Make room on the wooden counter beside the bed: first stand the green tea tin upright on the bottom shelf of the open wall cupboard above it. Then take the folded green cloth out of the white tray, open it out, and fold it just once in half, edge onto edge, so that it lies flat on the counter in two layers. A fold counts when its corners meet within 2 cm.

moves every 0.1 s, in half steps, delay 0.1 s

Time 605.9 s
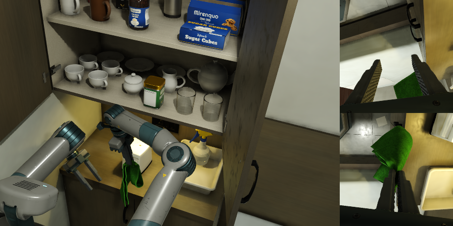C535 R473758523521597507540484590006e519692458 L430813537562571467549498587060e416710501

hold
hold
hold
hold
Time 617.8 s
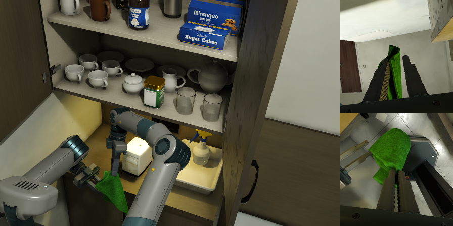C535 R457762508490597479536484408006e512681454 L451814522580529448554500584026e420731504

hold
R499500497
hold
L501498498500500500496
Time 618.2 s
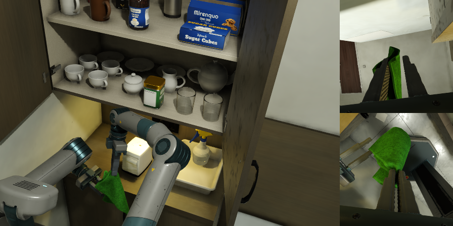C535 R457762508490597479536484408006e512681454 L453815521580529448554500584026e421731504

hold
L499498497500500500496
hold
L499498497500500500496
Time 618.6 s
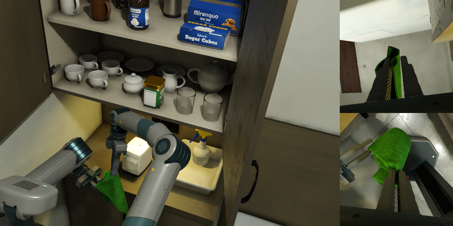C535 R457763508490597479536484408006e512681454 L453815521580529448554500584018e421731504

hold
L499498497500500500496
hold
L499498497500500500497
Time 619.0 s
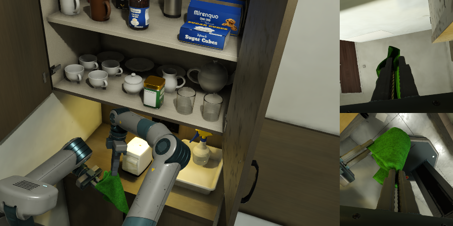C535 R457763508490597479536484408006e512681454 L453815521580529448554501584010e421731504

hold
L498498499500500500497
hold
hold
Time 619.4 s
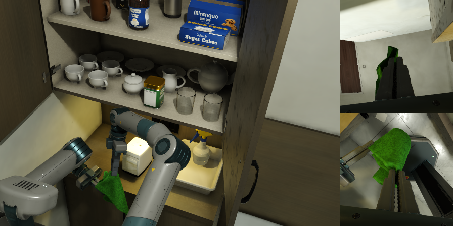C535 R457763508490597479536484408006e512681454 L453815521580529448554501584003e421731504

L499498497
hold
L499498497501500498505
hold
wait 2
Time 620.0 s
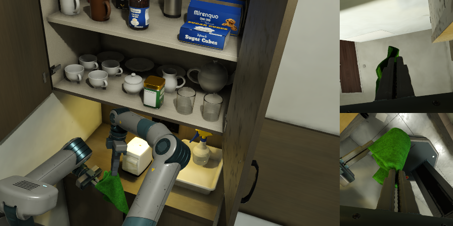C535 R457763508490597479536484408006e512681454 L453815521580529448554500584003e421731504

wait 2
R500504500508486501500 L488498508503498508500
R498510504515472505500 L477498518506498516500
R499516506521460507500 L468498528510496522500
R499518508523456508500 L464500532512496523500
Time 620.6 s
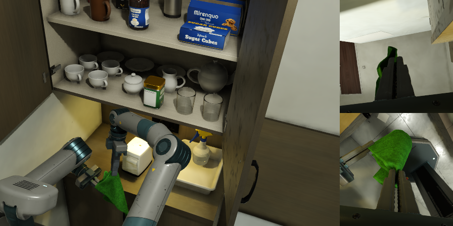C535 R457764509491598482543488410006e514681453 L451815523580533449554501584003e421729503

R499518508523454508500 L462500534511496524500
R498518510523452508500e526516496 L460502533511496524500
R496518509523452508500 L459500535513494525500
R496516509525452508500 L457500534513494525500
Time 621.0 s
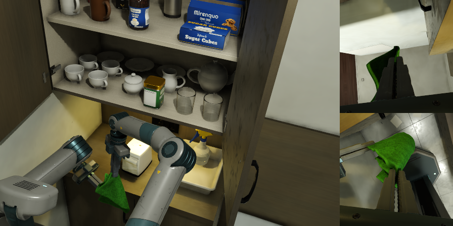C535 R457767510490599492564500423006e518683452 L445815528576546453552503586003e422726502

R496516509525452508500 L457498534513494525500
R495516511525452508500 L458496532511496524500
R494518513523452508500 L458494532511496524500
R490518513523452508500 L459492530511496524500
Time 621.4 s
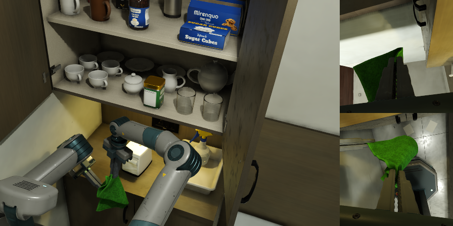C535 R457770512487599501581512442006e524686451 L439815533570558459549503587003e423724501

R488518512523452508500 L455490529511496524500e502482494
R486516512523450508500 L454488526511494524500
R486516513523450508500 L453484523509494525500
R483518514523450508500 L454480521509496525500
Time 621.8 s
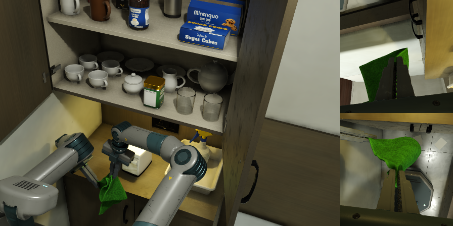C535 R455772514481598509592520466006e528691451 L433814538563569464546504589003e424720499

R480520515523452508500 L452476521509496525500
R478520516523452508500 L450476520509496525500
R476520516523452508500 L449474517510496526500
R471520516523452508500 L449474517510496526500e506476487
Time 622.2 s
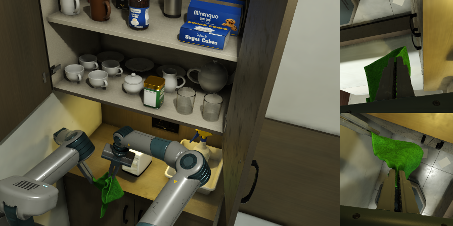C535 R452776517475596514596526493006e532697452 L425811541554578469543506590003e426717497

R471520516522450505500 L449472517510496526500e500468489
R469522515522450505500 L449470517509496525500e492462492
R469522517522450505500 L448472519509496525500e492464492
R466524518521452507500 L448472519509496525500e492466492
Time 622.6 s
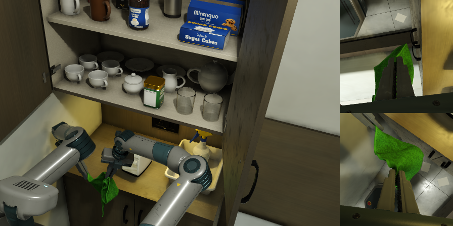C535 R449779520469593517594528518006e534702453 L419808544545585473541507591003e426713495

R465522520523452508500 L452470516509496524500e496468489
R466522518522454510500 L463474510507496518500e494474493
R475514513517466507500 L476482505
hold
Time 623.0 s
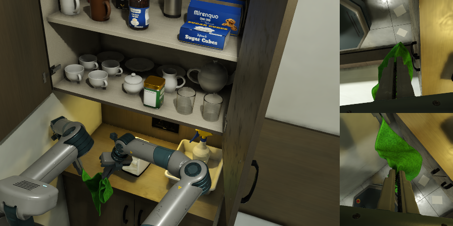C535 R443783523460590518584528547006e535713457 L411803547534592479538508592003e425706492

hold
hold
hold
hold
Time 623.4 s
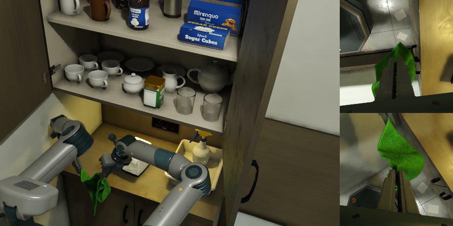C535 R442784524457589519581528552006e536714457 L410803547532592479537508592003e425706492

hold
hold
hold
hold
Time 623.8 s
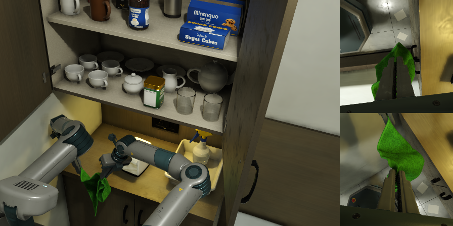C535 R442784524457589519581528552006e536714457 L410803547532592479537508592003e425706492

hold
hold
hold
hold
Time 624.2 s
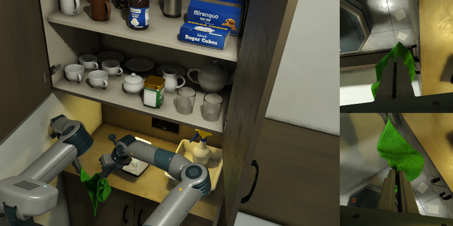C535 R442784524457589519581528552006e536714457 L410803547532592479537508592003e425706492

hold
hold
hold
hold
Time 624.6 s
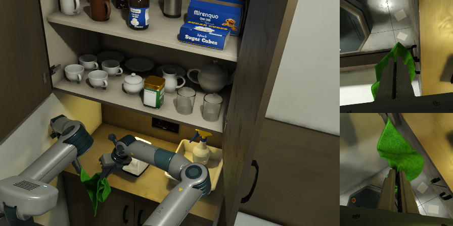C535 R442784524457589519581528552006e536714457 L410803547532592479537508592003e425706492

hold
hold
hold
hold
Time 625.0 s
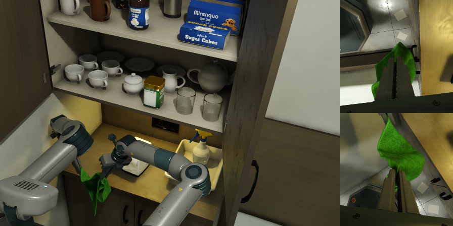C535 R442784524457589519581528552006e536714457 L410803547532592479537508592003e425706492

hold
hold
hold
hold
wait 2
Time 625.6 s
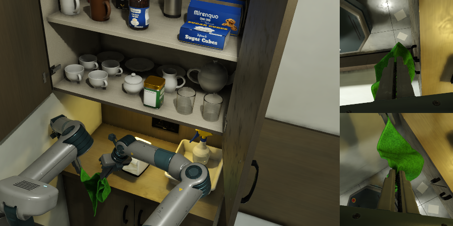C535 R442784524457589519581528552006e536714457 L410803547532592479537508592003e425706492

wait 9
Le488494508
Le474476510
Le460458513
Le450450515
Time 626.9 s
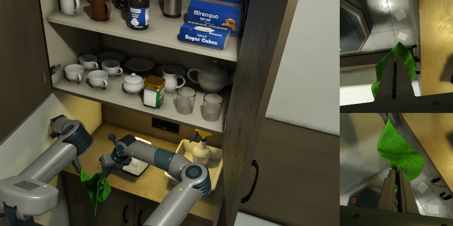C535 R442784524457589519581528552006e536714457 L410803547532592479537508592003e424705493

Le443448517
L499498497e438450517
R496500498503498499500 L498496499e439452515
R482506505507486503500 L485486504503498508500e457462508
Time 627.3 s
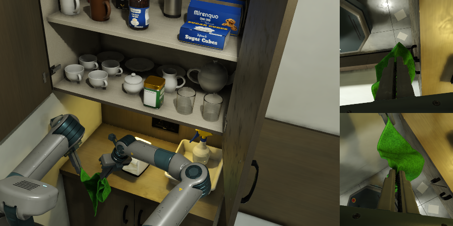C535 R442784524457589519581528552006e536714457 L410803547532592479537508592003e414694494

R466514514515474506500 L470474513507498514500e482474497
R454522521519464511500 L457462519508498521500e504484486
R447526527525460513500 L453456519510498522500e515488480
R443526532528458516500 L452448514509496524500e518486477
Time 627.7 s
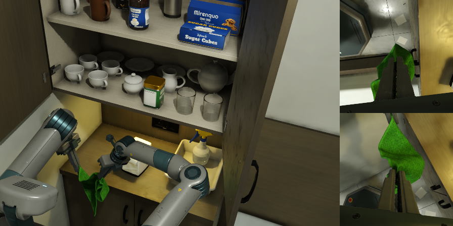C535 R438786526453586519572526564006e535720460 L406799549526595482536508593003e413689493

R437526534529460519500 L453442508510496522500
R431526533529462523500 L457436503508496521500
R428524534528466525500 L470448500
R443518526524476521500 L484466497
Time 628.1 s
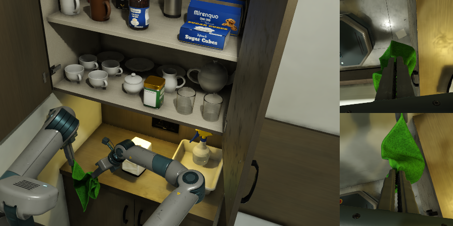C535 R428790532440578519554522581006e532733464 L399791551516598487533507594003e416686488

hold
R484504506 L496494498
hold
R497498497
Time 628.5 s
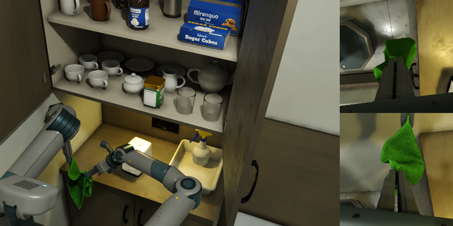C535 R423792535433572520546519587006e532739465 L398788551513598488533507594003e416685487

hold
hold
hold
hold
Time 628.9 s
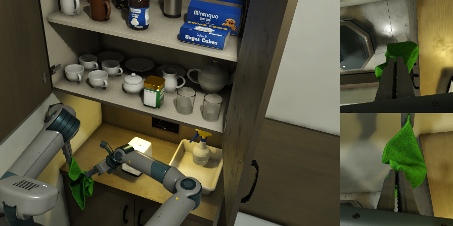C535 R423792534433572520546519587006e532739465 L398788551513598488533507594003e416685487

hold
hold
hold
hold
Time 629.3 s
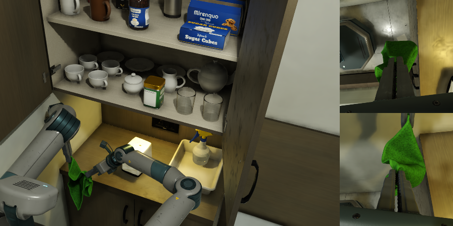C535 R423792534433572520546519587006e532739465 L398788551513598488533507594003e416685487

hold
hold
hold
hold
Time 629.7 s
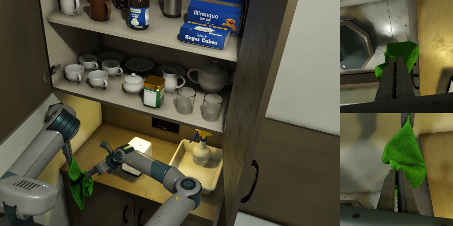C535 R423792534433572520546519587006e532739465 L398788551513598488533507594003e416685487

hold
hold
hold
hold
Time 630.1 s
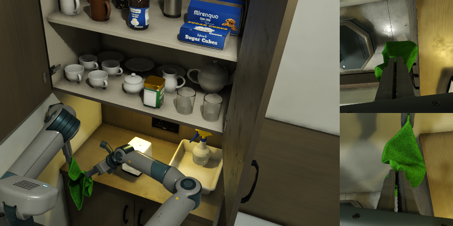C535 R423792534433572520546519587006e532739465 L398788551513598488533507594003e416685487

hold
hold
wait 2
R475508509509490510500 L487474499503498503500e482480497
R453516519517482521500 L474452500505498509500e466458488
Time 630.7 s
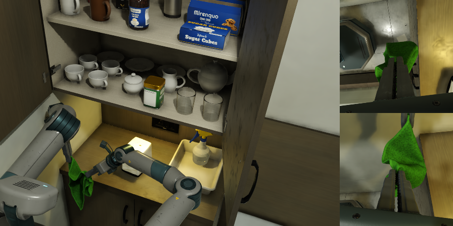C535 R423792534433572520546519587006e532740465 L398788551513598488533507594003e416685487

R432526527525476528500 L462430501508498512500e461444479
R421528531529476534500 L458422501507498514500e463444475
R417528532530478537500 L460418502507496514500e470450474
R417528532531482539500 L463414506507496514500e467450475
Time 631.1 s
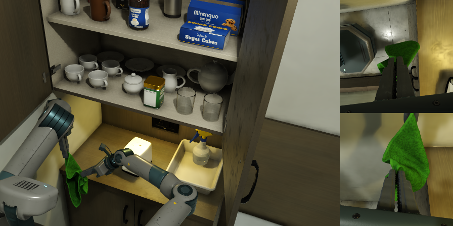C535 R413796539422559519533514593006e526758467 L393779552508599491532506595003e410675482

R417528532530488541500 L466414507510496513500e468454473
R416528533529494543500 L467412510510496513500e472460473
R411526534527498544500 L467412510510496511500e477464473
R414522533525500543500 L471414507510496511500e482468475
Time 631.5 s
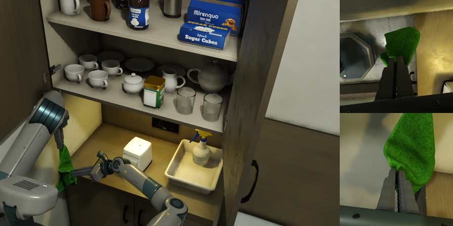C535 R400801544410538520524505597006e516780467 L388766553501600496529503596003e406668477

R438516523518500534500 L478436506508496508500
R464510513
R487502505507502509500
L499494497
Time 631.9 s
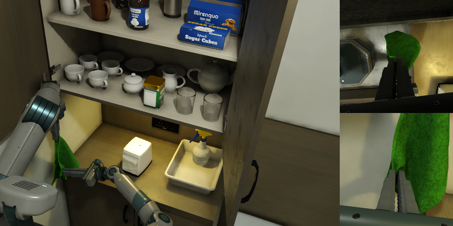C535 R391803548405521522523501597006e506793465 L385757554497600500527501596003e404664474

hold
hold
hold
hold
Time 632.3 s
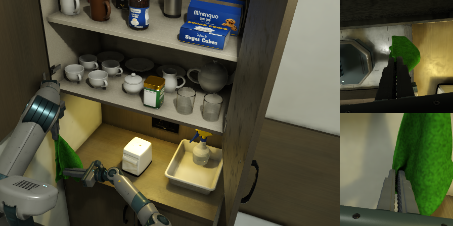C535 R390803548405519523524500597006e506794464 L384757554497600500527501596003e404664474

hold
hold
hold
hold
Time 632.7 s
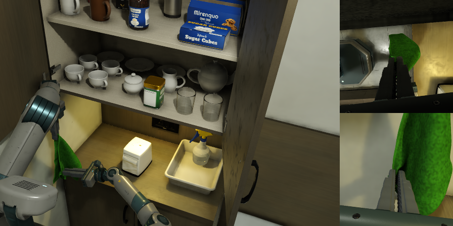C535 R390803548405519523524500597006e506794464 L384757554497600500527501596003e404664474

hold
hold
hold
hold
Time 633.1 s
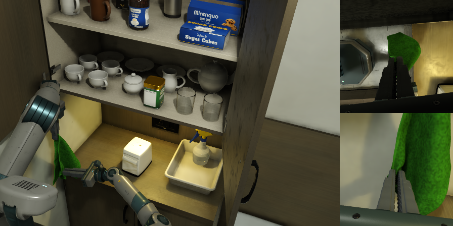C535 R390803548405519523524500597006e506794464 L384757554497600500527501596003e404664474

hold
hold
hold
hold
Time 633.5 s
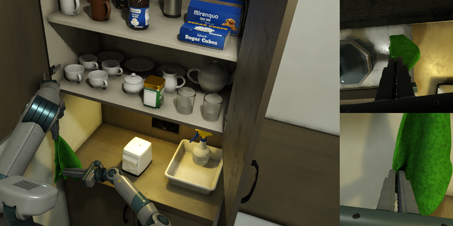C535 R390803548405519523524500597006e506794464 L384757554497600500527501596003e404664474

hold
hold
hold
hold
